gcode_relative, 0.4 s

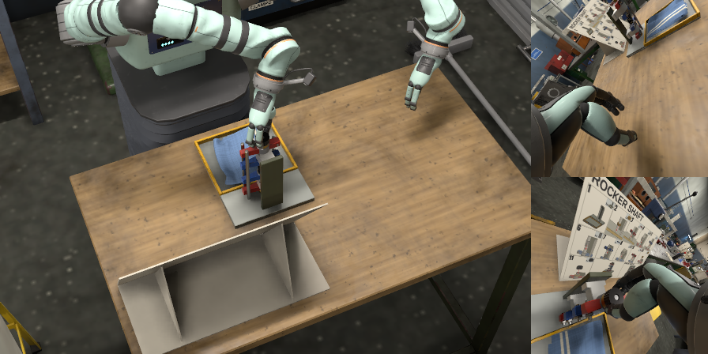R 476 42 200, 0 -1 -100, 63 -78 0, 24, tips 11 19 104, 18 56 105, 3 55 104. L 432 460 103, 0 0 -100, -64 77 0, 40, tips 13 -13 104, 18 -65 105, 3 -66 105. Base. Camera 1533 -394 1549, -56 24 -79, 40 92 -1

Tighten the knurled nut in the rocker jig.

T1 G91 G1 X0.9 Y-0.5 Z0.1 A0.2 B0.0 C16.0 S23.5
T1 M100 (thumb) -7.1 -27.6 8.7
T1 M100 (index) -0.1 17.3 5.5
T1 M100 (middle) -0.3 5.6 1.6
T2 G91 G1 X0.0 Y0.0 Z0.0 A0.0 B0.0 C0.0 S40.3
